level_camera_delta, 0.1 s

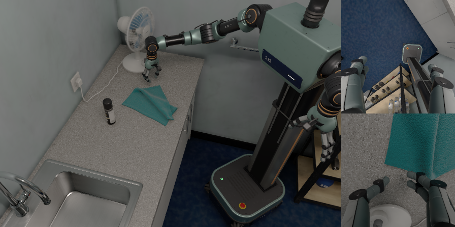R -94 1143 1316, -2 100 -2, -79 -2 -62, 37, tips 0 -28 146, 12 26 146, -12 27 146. L 472 768 575, 0 100 0, -49 0 87, 126, tips 0 75 145, 12 -74 147, -12 -74 147. Camera 1211, 1 74 67, 100 -1 0

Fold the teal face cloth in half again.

R511526482500501500500t500500500i500500500m500500500 L500500500500500500500
